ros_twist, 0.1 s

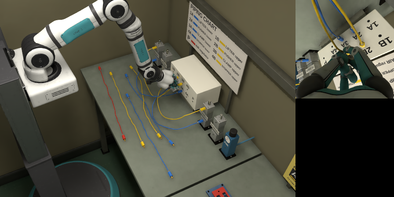R 693 -84 124, 70 -5 -71, 71 -5 71, 24, tips 0 32 90, 8 -6 147, -3 -11 124, 8 -14 107, -8 -5 147. Base. Camera -77 -1137 1398, 34 60 -73, 87 -49 0

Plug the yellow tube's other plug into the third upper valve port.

twist: {linear: {x: 0.023, y: 0.001, z: 0.010}, angular: {x: 0.00, y: 0.00, z: 0.00}}
gripper: {position: 0.030}
thumb: {thumb_x: 0.000, thumb_y: 0.000, thumb_z: 0.000}
index: {index_x: -0.006, index_y: 0.027, index_z: 0.005}
middle: {middle_x: 0.000, middle_y: 0.000, middle_z: 0.000}
ring: {ring_x: 0.000, ring_y: 0.000, ring_z: 0.000}
little: {little_x: 0.007, little_y: 0.024, little_z: -0.008}
cmd_vel: {linear: {x: 0.000, y: 0.000}, angular: {z: 0.00}}
